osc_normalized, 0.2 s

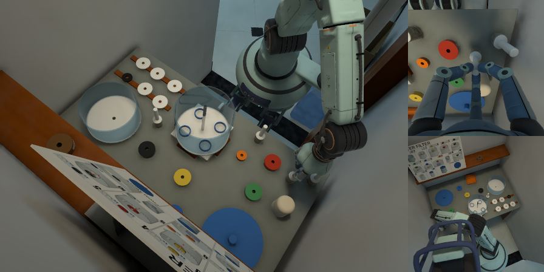R 295 298 106, 0 0 -100, 49 87 0, 9, tips 0 -14 146, 10 6 146, -10 6 146. Base. Camera 713 192 916, -36 -22 -91, -62 79 6

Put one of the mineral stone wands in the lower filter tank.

[0.000, 0.000, 0.000, 0.000, 0.000, 0.000, 1.00, 0.000, 0.000, 0.000, 0.000, 0.000, 0.000, -0.006, -0.002, 0.001, 0.000, 0.000, 0.000]
